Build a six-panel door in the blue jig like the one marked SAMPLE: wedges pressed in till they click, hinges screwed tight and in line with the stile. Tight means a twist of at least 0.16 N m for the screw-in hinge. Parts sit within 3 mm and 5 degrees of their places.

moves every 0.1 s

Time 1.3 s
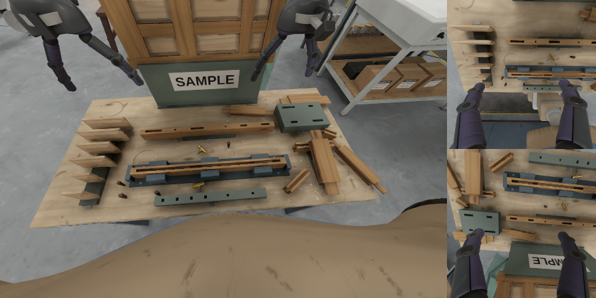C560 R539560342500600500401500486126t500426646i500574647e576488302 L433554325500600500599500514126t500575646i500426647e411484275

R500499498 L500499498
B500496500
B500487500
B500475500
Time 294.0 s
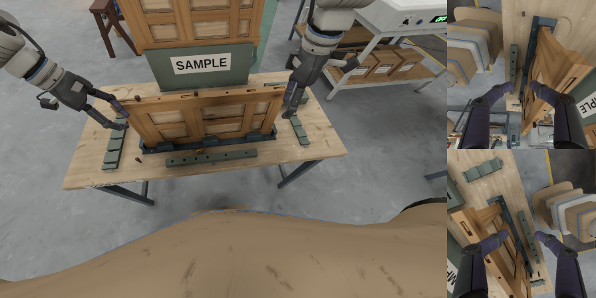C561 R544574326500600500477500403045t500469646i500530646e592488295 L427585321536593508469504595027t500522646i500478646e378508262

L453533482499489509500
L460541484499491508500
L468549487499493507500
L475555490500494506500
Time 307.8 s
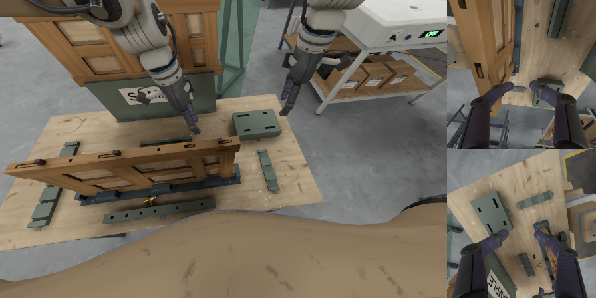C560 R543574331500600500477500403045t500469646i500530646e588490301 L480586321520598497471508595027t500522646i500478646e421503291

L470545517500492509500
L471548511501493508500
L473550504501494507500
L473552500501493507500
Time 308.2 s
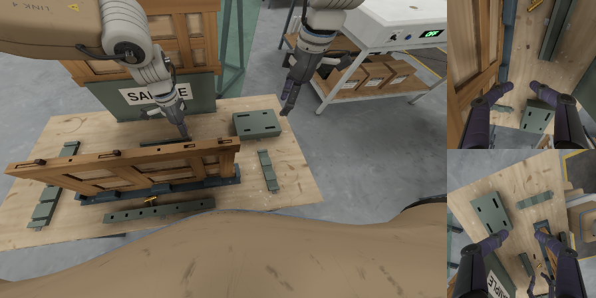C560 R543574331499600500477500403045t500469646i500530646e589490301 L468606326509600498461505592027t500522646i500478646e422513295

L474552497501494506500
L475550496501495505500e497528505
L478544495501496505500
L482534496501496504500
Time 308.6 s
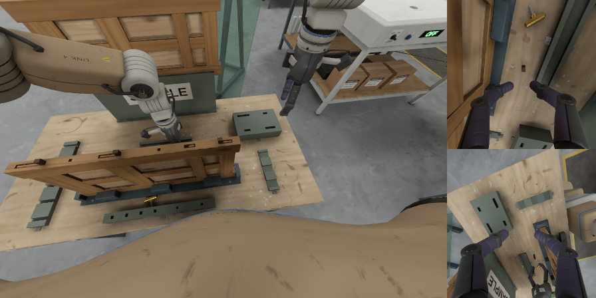C560 R543574331500600500477500403045t500469646i500530646e589490301 L458626324502600499455502589027t500522646i500478646e420525298

L489520497
hold
hold
hold
hold
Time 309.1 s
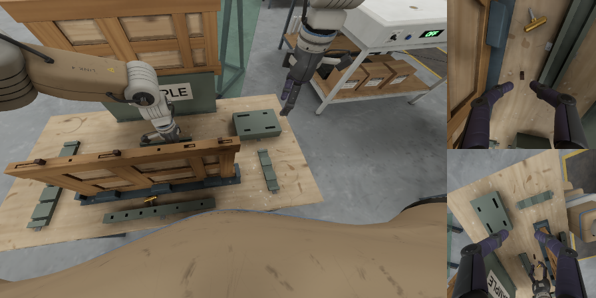C560 R543574331500600500477500403045t500469646i500530646e589490301 L456630324501600499453501588027t500522646i500478646e420528298

hold
hold
L500498499
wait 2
L500499499
L500501499
L500508499
L500516499
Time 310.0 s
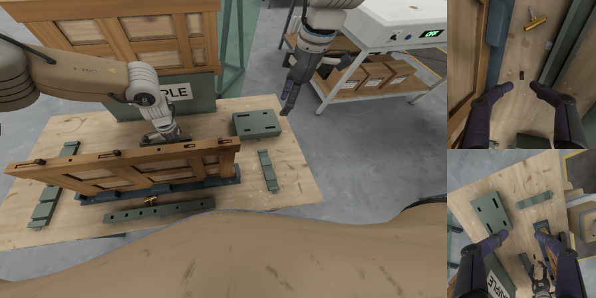C560 R543574331500600500477500403045t500469646i500530646e589490301 L457631324501600499453501588027t500522646i500478646e420529298

L500519499500501501500
L499517499
L499514499501500500500
L499513499t500496500i500504500
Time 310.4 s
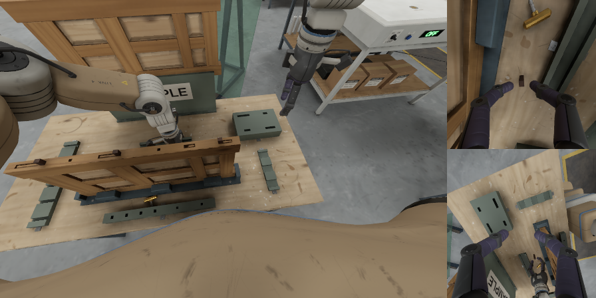C560 R543574331500600500477500403045t500469646i500530646e588490301 L457639325500600499454501589027t500522646i500478646e422535298

L500508499
Lt500496500i500504500
Lt500496500i500504500
Lt500496500i500504500
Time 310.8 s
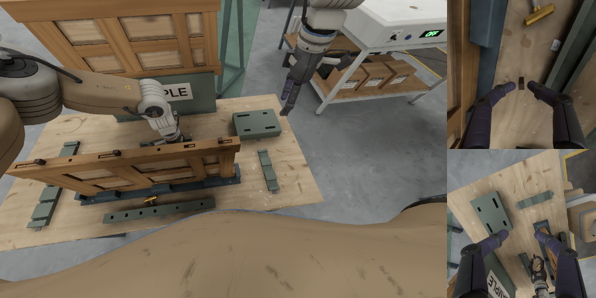C560 R543574331500600500477500403045t500469646i500530646e589490301 L457641325500600500454500589018t500518646i500483646e422537298

Lt500496500i500504500
Lt500496500i500504500
Lt500496500i500504500
Lt500496500i500504500
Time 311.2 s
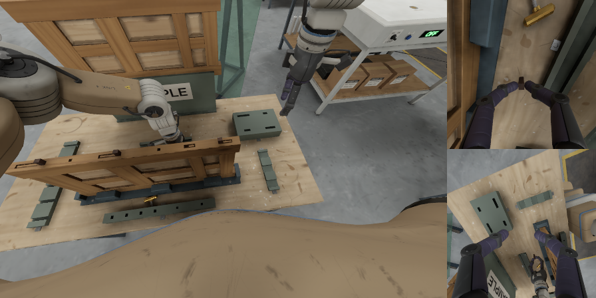C560 R543574331500600500477500403045t500469646i500530646e589490301 L457641325500600500454500589009t500513646i500487646e422537298

Lt500496500i500505500
Lt500496498i500508497
Lt500486493i500522488
Lt500477486i500534477
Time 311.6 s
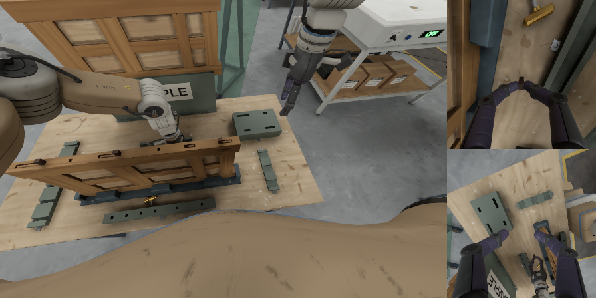C560 R543574331500600500477500403045t500469646i500530646e589490301 L457641325500600500454500589004t500511645i500490646e422537298

Lt500475485i500536476
L499496499
L499483499500501500500
L500468499
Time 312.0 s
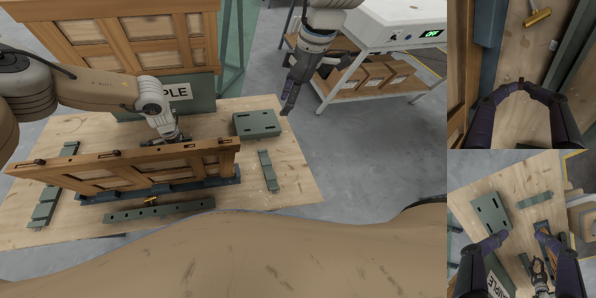C560 R543574331500600500477500403045t500469646i500530646e589490301 L457637325500600500454500589003t500510645i500490645e422535298

L500453498500501500500
L500443498500501500500
L500437498500502500500e496457493
L501435497499502500500e499454490
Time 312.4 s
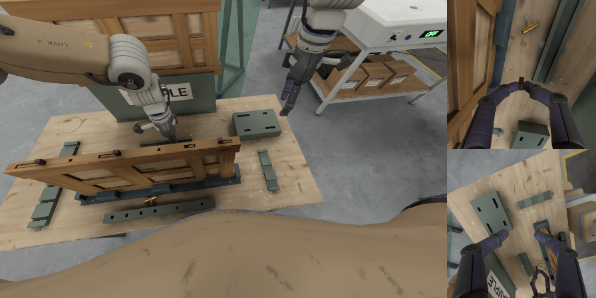C560 R543574331500600500477500403045t500469646i500530646e589490301 L457614324501600501456500590003t500510645i500490645e418520296

L505436494499503500500e502459489
L509437490499504501500e504462487
L515439484499505501500e508463486
L520443479499506500500
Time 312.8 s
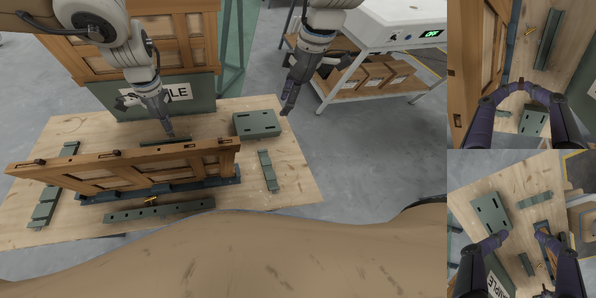C560 R543574331500600500477500403045t500469646i500530646e589490301 L461589320500600501462499592003t500510645i500490645e418503291

L525446474499507500500e516462481
L527450471499509501500e519463479
L525463468499510501500e517473483
L522477467499511500500e512484489
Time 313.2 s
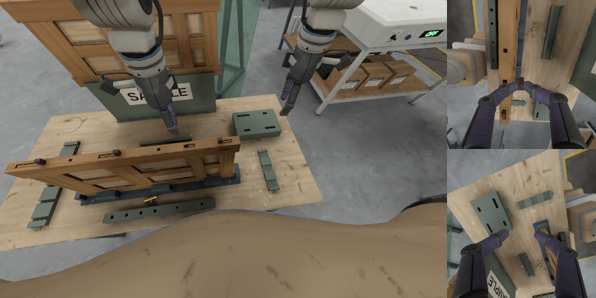C560 R543574331499600500477500403045t500469646i500530646e588490302 L472571309499600501474499596003t500510645i500490645e424488283

L517492472499511500500
L512502479499510500500
L506504488499506500500
hold
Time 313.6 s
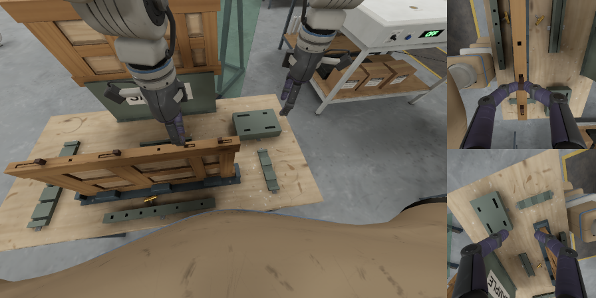C560 R543574331500600500477500403045t500469646i500530646e588490302 L476572302499600500485500599003t500510645i500490645e427487282

hold
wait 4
L498500498
hold
hold
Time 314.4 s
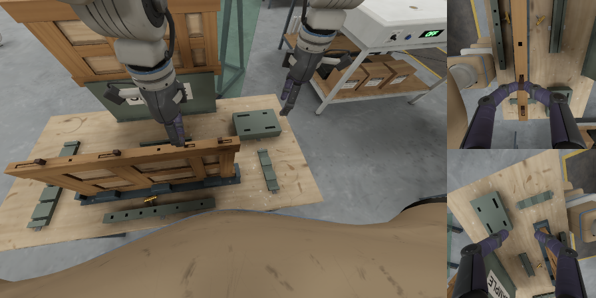C560 R543574331499600500477500403045t500469646i500530646e588490302 L476572302499600500485500599003t500510645i500490645e427487282

hold
L499503499498500499500
L499507500497500497500
L498508500497500498500
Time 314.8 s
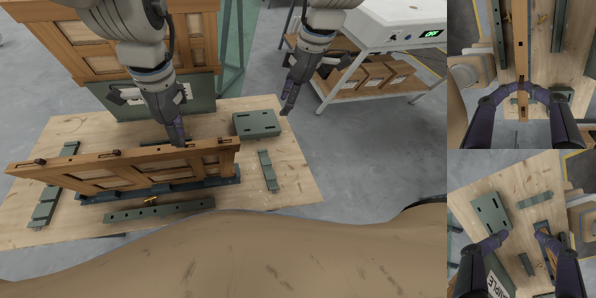C560 R543574331499600500477500403045t500469646i500530646e588490302 L476573302501600497485503599003t500510645i500490645e425488283

L498508499499500499500
L500511498
L500515498
L500512499
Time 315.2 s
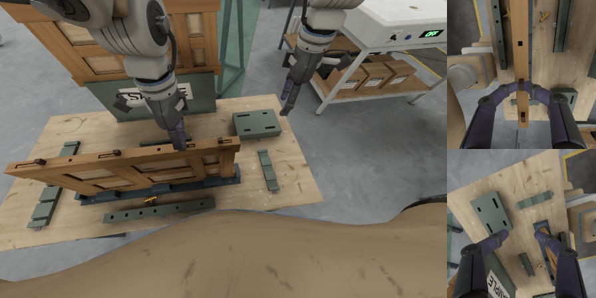C560 R543574331499600500477500403045t500469646i500530646e588490302 L476579302502600496485504599003t500510645i500490645e425492285

L499506499
L499502499
L499502499
L499502499
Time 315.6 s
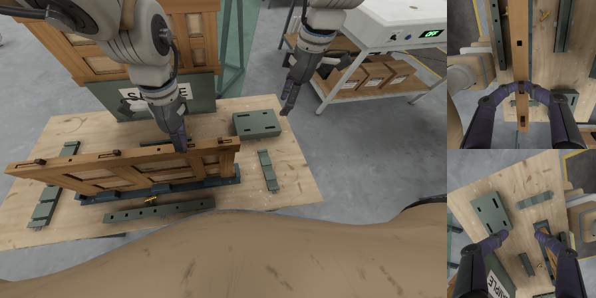C560 R543574331499600500477500403045t500469646i500530646e588490302 L476580302502600496485504599003t500509644i500490645e425493286

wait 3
L499500498t500488494i500520490
L499499498t500501500i500501500
Lt500502500i500498500
L499498499t500504500i500496500
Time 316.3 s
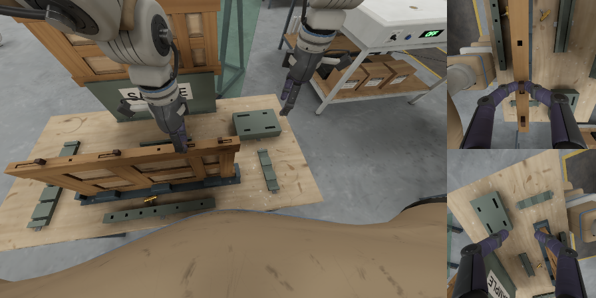C560 R543574331499600500477500403045t500469646i500530646e588490302 L476580302502600496485504599007t500512645i500488646e425493286

L499495499t500508500i500492500
L499490499t500510501i500490500
L499478499t500507501i500493501
L499470499
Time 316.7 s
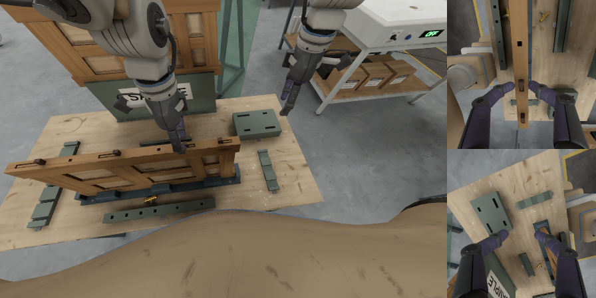C560 R543574331500600500477500403045t500469646i500530646e588490301 L476576302502600496485504599025t500521645i500479646e425491285

L499476499
hold
hold
hold
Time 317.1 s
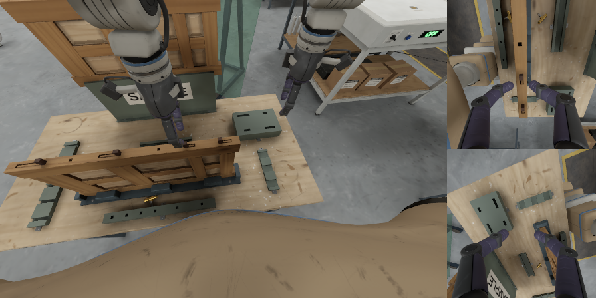C560 R543574331499600500477500403045t500469646i500530646e588490302 L476571302502600497485504599027t500521646i500478647e425488282

hold
Lt500501500
Lt500508503i500493502
Lt500522505i500476504
Lt500538503i500461502
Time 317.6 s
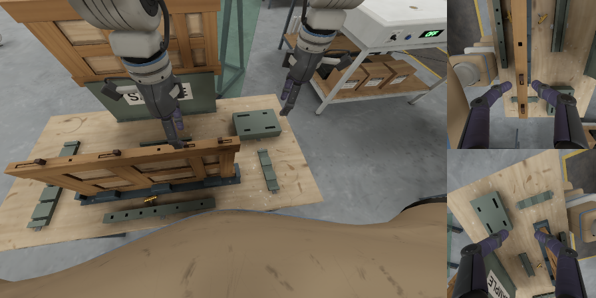C560 R543574331499600500477500403045t500469646i500530646e588490302 L476571302502600496485504599042t500530649i500471649e425488282

Lt500542498i500458498
Lt500530496i500468496
Lt500516496
Lt500508498i500492498
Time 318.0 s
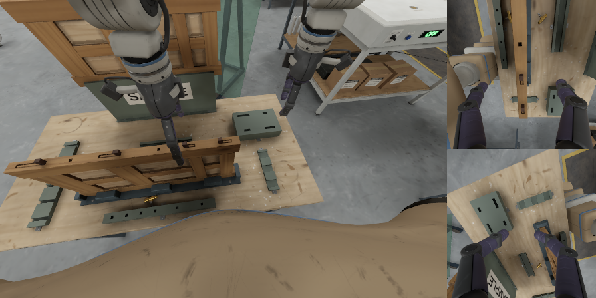C560 R543574331499600500477500403045t500469646i500530646e588490302 L476571302502600496485504599126t500572647i500429648e425488282

hold
Lt500502500
L496500501500498500500t500494500i500505500
L482508512500486502500t500487500i500512500
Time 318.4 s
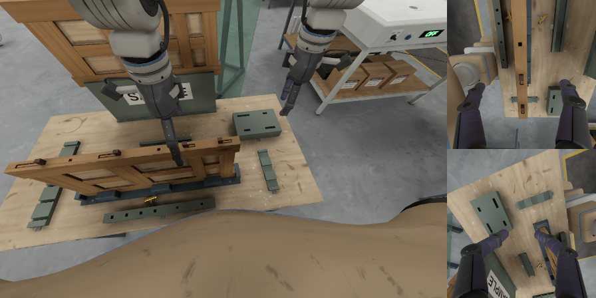C560 R543574331499600500477500403045t500469646i500530646e588490302 L475571303502600496484504599126t500574646i500427647e425488283

L465517523499473503500
L451523527499468503500t500490499i500510499e475517508
L446524523500471503500t500493500i500510500e471516504
L444524516500476503500t500494500i500511500e469516502
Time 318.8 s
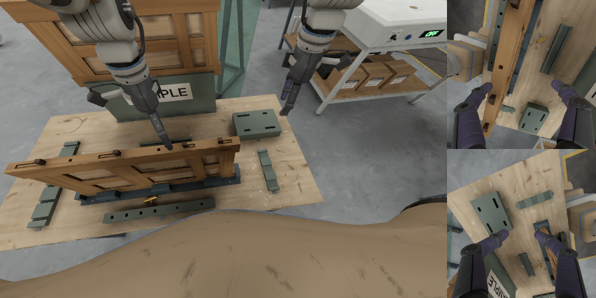C560 R543574331499600500477500403045t500469646i500530646e588490301 L458580312499600495447504585101t500560646i500442647e415494285

L443524511500479503500t500495500i500512500
L443530510501481504500t500494500i500514501
L443542510502483505500t500493500i500520503
L448556508502487507500t500492500i500530508
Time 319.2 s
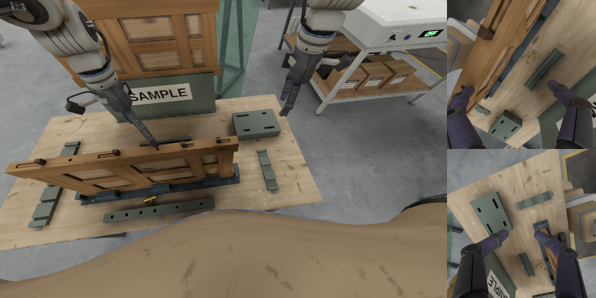C560 R543575331499600500477500403045t500469646i500530646e587490303 L437588318505599491425509565126t500552646i500408634e399502284

L497500500500500500500t500500501i500531513
L508489497503504502500t500514500i500548520
L509494496506504507500i500537511
Lt500510499i500508502
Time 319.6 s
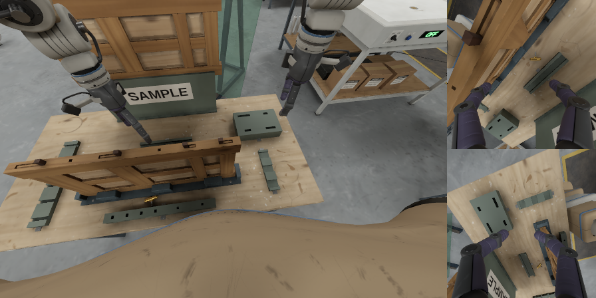C560 R544575331500600500477500403045t500469646i500530646e589490301 L437589318509599487424515563102t500561647i500442648e399504283

Li500496499
Li500500499
R500499499 Lt500488500i500509499
Lt500486500
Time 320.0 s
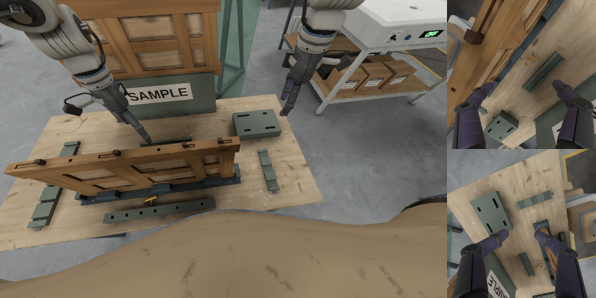C560 R543574331500600500477500403045t500469646i500530646e589490302 L437588318506599490424511564100t500561646i500444647e400503284

Lt500487500i500511500
Lt500493500i500512494
Li500512491
Lt500496500i500513485
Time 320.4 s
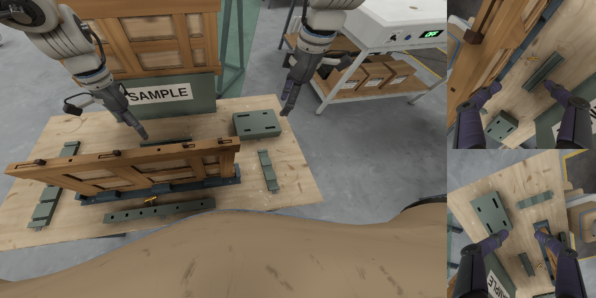C560 R544575331500600500477500403045t500469646i500530646e589490302 L437588318506599490424511564071t500548646i500460642e400503284

Lt500493495i500511488
Lt500491492i500510493
Lt500491489i500510497
Lt500489488i500513500
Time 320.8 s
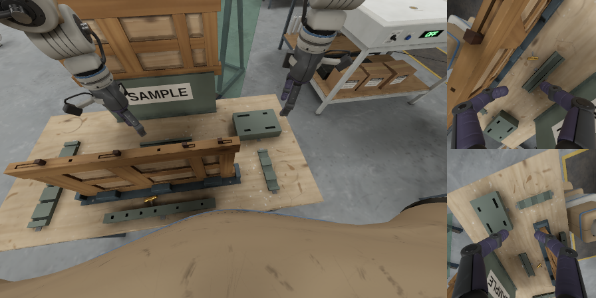C560 R544575331500600500477500403045t500469646i500530646e589490301 L437588318506599490424511564048t500538639i500473631e400503284

Lt500491491i500512499
Lt500492495i500505500
Lt500495499i500504500
Lt500495500i500502500
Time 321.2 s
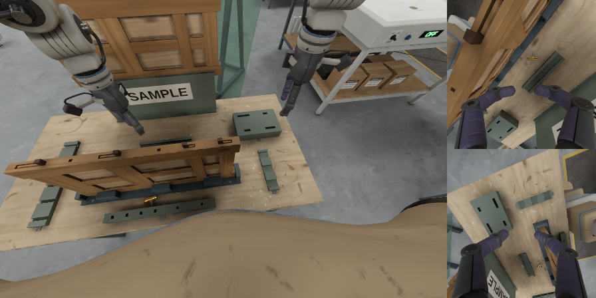C560 R544575331500600500477500403045t500469646i500530646e589490301 L437588318506599490424511564028t500528630i500483631e400503284

Lt500495500
Lt500493500
Lt500494500
Lt500495500
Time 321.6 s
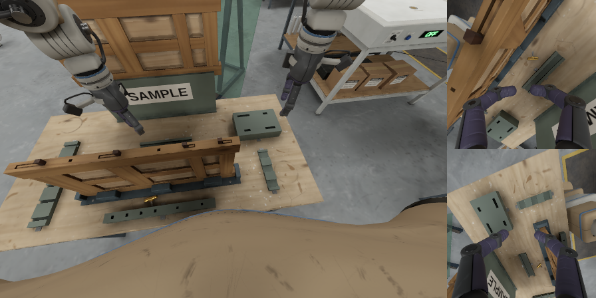C560 R544575331500600500477500403045t500469646i500530646e589490301 L437588318506599490424511564019t500520630i500485631e400503284

Lt500496500
Lt500499499i500504499
Lt500499500i500501500
Lt500499500i500499500
Li500498500
hold
Lt500499500
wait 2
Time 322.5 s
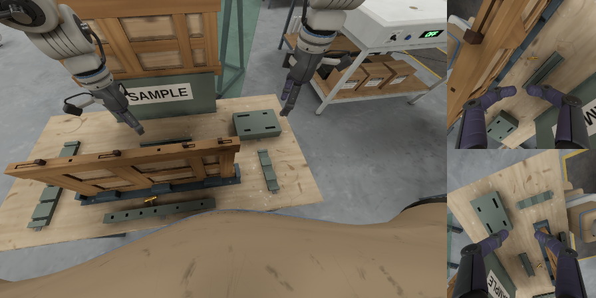C560 R544575331500600500477500403045t500469646i500530646e589490301 L437588318506599490424511564014t500516630i500485630e400503284

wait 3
L501498499
hold
hold
L500499498
L499505498501500501500
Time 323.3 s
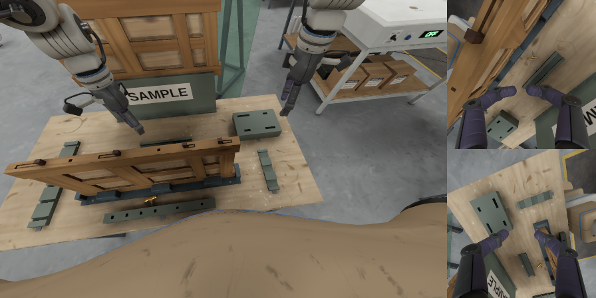C560 R544575331500600500477500403045t500469646i500530646e589490302 L437588318506599490424511564014t500516630i500485630e400502284

L496518498501498502500
L494530497501498503500e500516508
L492535497e499518508
L492536497501499501500e497520507
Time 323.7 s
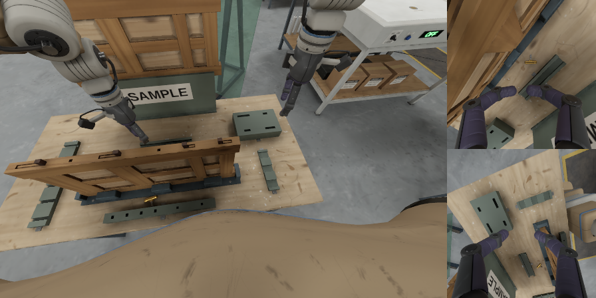C560 R544575331500600500477500403045t500469646i500530646e589490302 L435601317503600491423508563014t500516630i500485630e399508286

L492535498
L492536497
L493534498
L493534497501499501500
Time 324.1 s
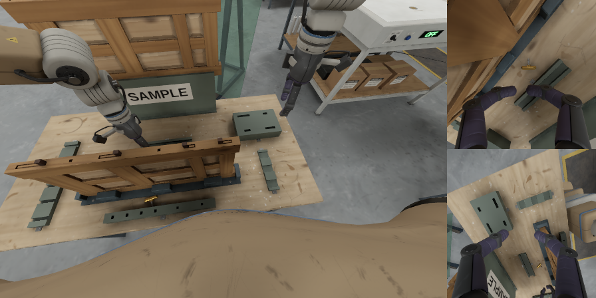C560 R544575331500600500477500403045t500469646i500530646e589490302 L432616317503600491422507562014t500516630i500485630e398517288

L492535497501498502500
L493536498502498503500
L493535497502498503500
L493534497502498503500
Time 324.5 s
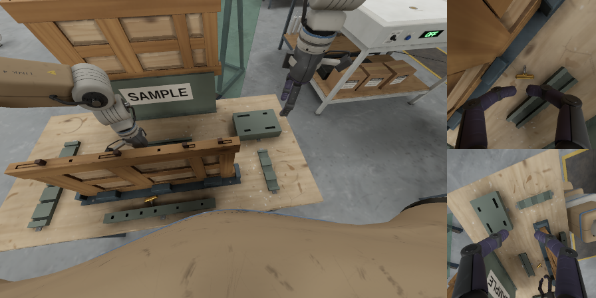C560 R544575331500600500477500403045t500469646i500530646e589490302 L428632316499600493420504560014t500516630i500485630e398527290

L493533497502497503500
L494527498502497503500
L496515498e502517502
hold
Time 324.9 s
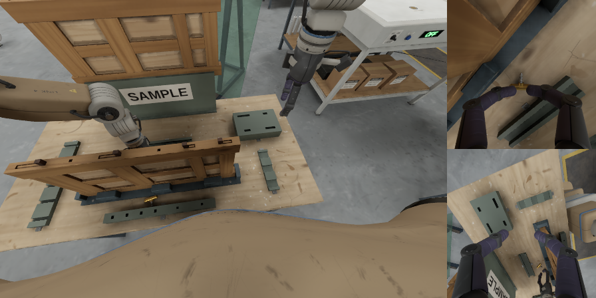C560 R544575331500600500477500403045t500469646i500530646e589490301 L426641316496600494418500558014t500516630i500485630e399535291

hold
hold
hold
L500505500498500497500
L499511500497499493500
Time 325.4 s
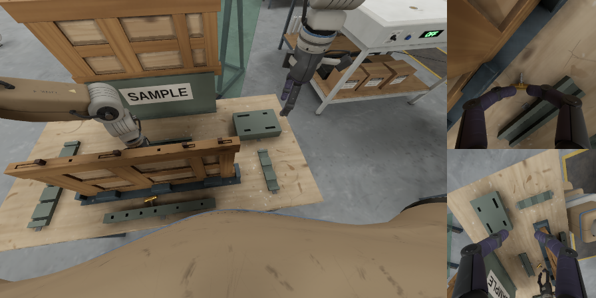C560 R544575331500600500477500403045t500469646i500530646e589490302 L426642316497600493418502558014t500516630i500485630e399536291

L499514499496499493500
L499513499497499494500
L500511498498500496500
L500509498
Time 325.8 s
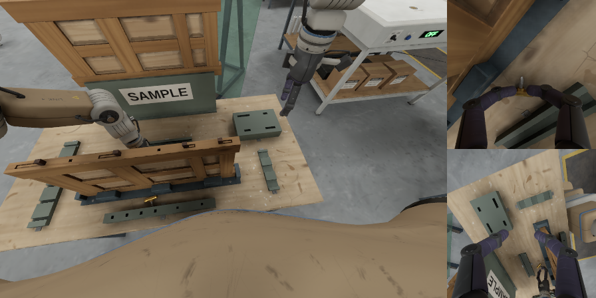C560 R544575331500600500477500403045t500469646i500530646e589490301 L426647316506599489418511557014t500516630i500485630e398541290

L501509497
L501508498
L501505498
hold
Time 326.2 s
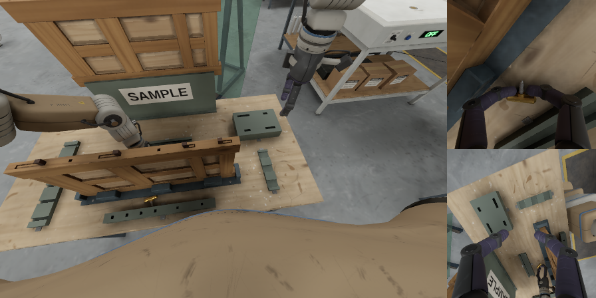C560 R544575331500600500477500403045t500469646i500530646e589490301 L426651315506599488418512557014t500516630i500485630e399544290

hold
L500498499
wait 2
Lt500495500i500505500
hold
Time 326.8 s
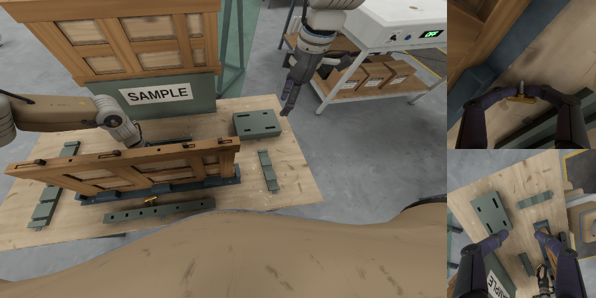C560 R544575331500600500477500403045t500469646i500530646e589490301 L426651315506599489418512557010t500513630i500486630e399544290

hold
Lt500496500i500505500
Li500505500
Lt500496500i500505500
L500499499t500501499i500501499
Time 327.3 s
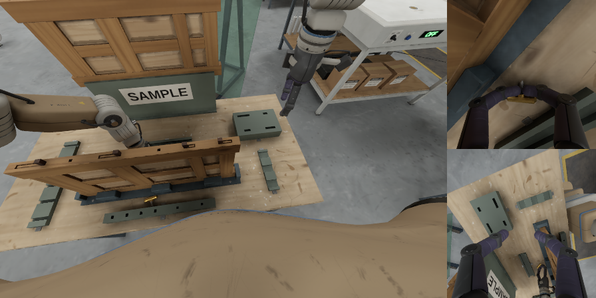C560 R544575331500600500477500403045t500469646i500530646e589490301 L426651315506599489418512557001t500509631i500491631e399544290

Lt500495496i500510494
L500500499t500489491i500518487
L500500498t500485489i500523482
L500500498
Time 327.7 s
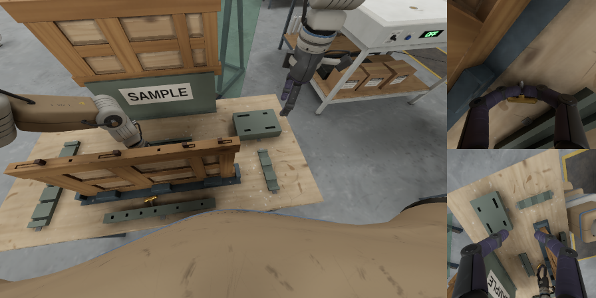C560 R544575331500600500477500403045t500469646i500530646e589490301 L426651315506599489418512557001t500509630i500492630e399544290

Lt500484489i500524482
L500501499
Lt500485490
L501500498
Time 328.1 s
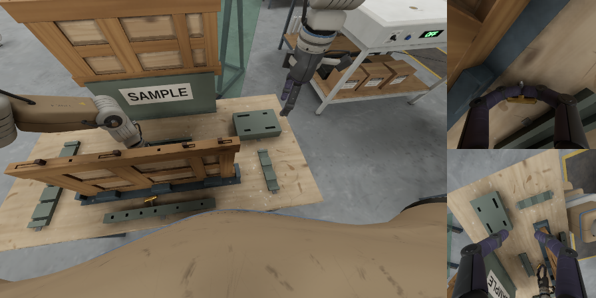C560 R544575331500600500477500403045t500469646i500530646e589490302 L426652316506599489418512557000t500508629i500492630e399544290

hold
hold
hold
L501491499
L501482501
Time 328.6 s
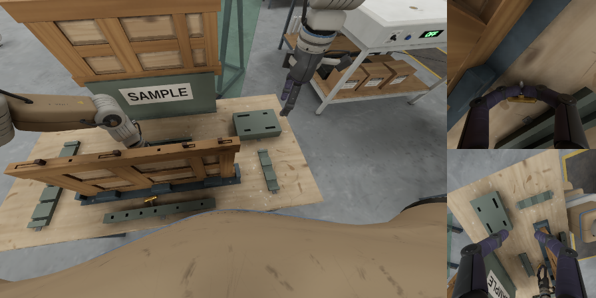C560 R544575331500600500477500403045t500469646i500530646e589490301 L426649315506599489418512557000t500508630i500492631e398544290

L501470507
L503461513
L505453523
L506450530501500499500i500524480
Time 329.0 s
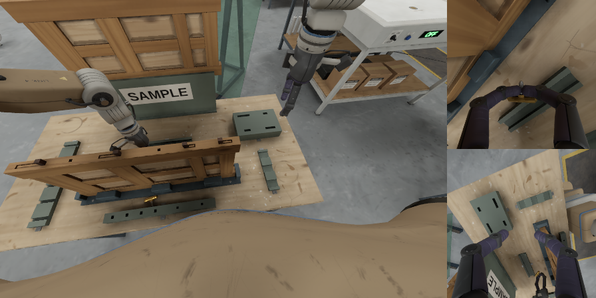C560 R544574331500600500477500403045t500469646i500530646e589490301 L428634323506599489418511557000t500508630i500492631e399535291

L506447534505499498500
L506445534510498496500
L505445532517496493500e483471487
L504445531524495490500
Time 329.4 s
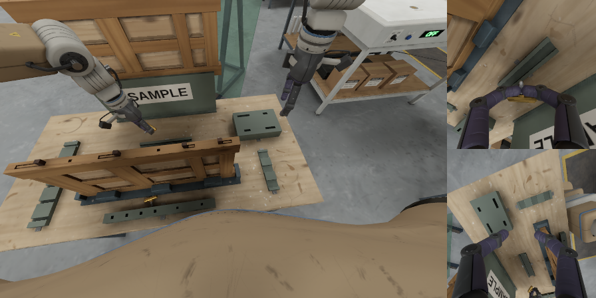C560 R544575331499600500477500403045t500469646i500530646e589490301 L430612337514599508417507555000t500508630i500492631e397522289

L504446529530494488500
L505447529532494486500
L505446530534493485500
L505446531534494484500
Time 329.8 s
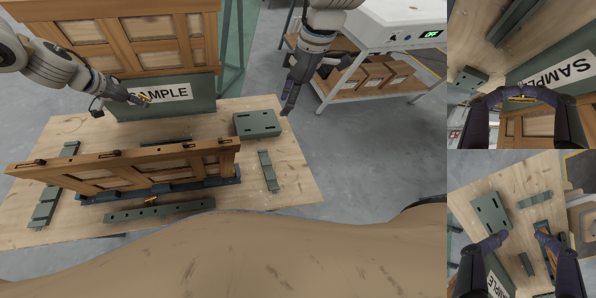C560 R544574331500600500477500403045t500469646i500530646e589490302 L432590352528581551413499549000t500508630i500492631e381519275

L506447531534494484500e473515472
L505451529532494485500e482517481
L503469518520496490500
L502486507509499495500
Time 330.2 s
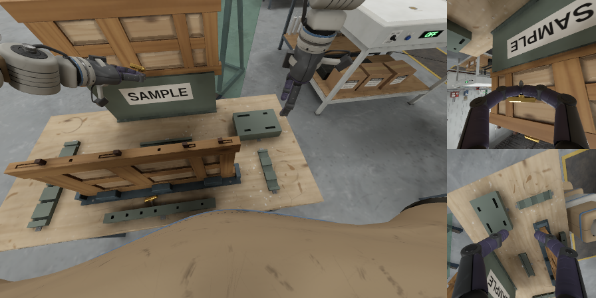C560 R544574331500600500477500403045t500469646i500530646e589490302 L434573362535553577410498543000t500508630i500492631e373524267

hold
L501499499501500500500
hold
hold
